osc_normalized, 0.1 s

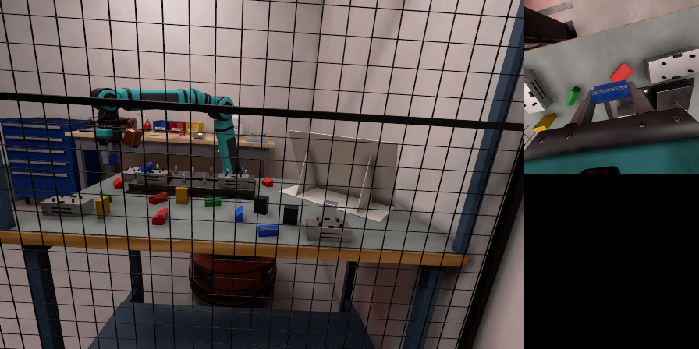R 498 -546 120, 0 -1 -100, -98 18 0, 56. Base. Camera 1563 -170 346, -95 20 -25, 19 98 6

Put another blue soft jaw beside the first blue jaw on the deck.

[0.011, 0.134, 0.040, 0.000, 0.000, 0.000, 0.17, 0.000, 0.000, 0.000]
